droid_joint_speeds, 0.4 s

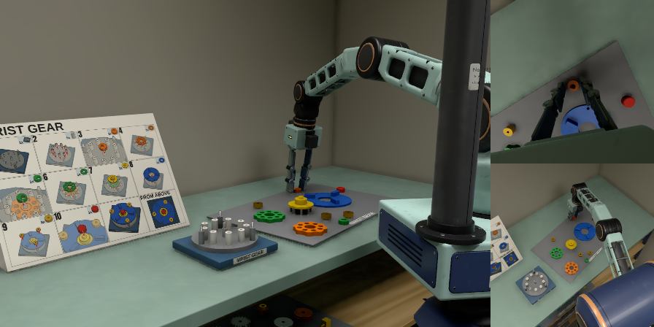R joints -9 70 8 40 -6 62 -13, 745 158 33, 14 7 -99, 44 -90 0, 36. Torso joints 381. Base. Camera -691 492 386, 97 -12 -19, -12 -99 0

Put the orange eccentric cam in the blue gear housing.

[0.00, 0.00, 0.00, 0.01, 0.00, -0.01, 0.00, 0.85, 0.000, 0.000, 0.000, 0.000]
